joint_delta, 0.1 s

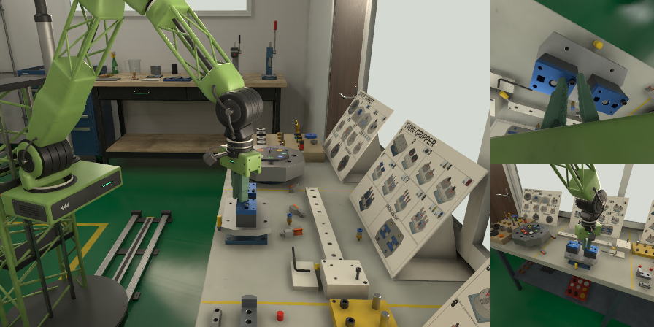R joints 6 33 104 0 42 114, 818 -73 108, 0 0 -100, -87 50 0, 16. Torso joints 580. Camera 1154 -875 535, -35 87 -35, 93 37 0

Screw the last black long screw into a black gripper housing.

R500496497500507498500
